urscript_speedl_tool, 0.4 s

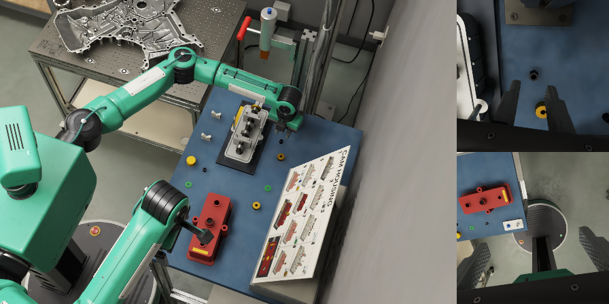R -117 1148 397, 0 100 0, -34 0 -94, 110. L 207 1605 954, 0 100 0, 88 0 -48, 31. Base. Camera 1672, 1 88 48, 100 -1 0

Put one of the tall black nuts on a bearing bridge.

speedl(in_tool([0.000, 0.000, 0.000, 0.00, 0.00, 0.00]), a=5) # right
rq_move(0) # right
speedl(in_tool([-0.003, 0.004, 0.091, 0.00, 0.00, 0.04]), a=5) # left
rq_move(184) # left
set_base([0.000, 0.000, 0.000])
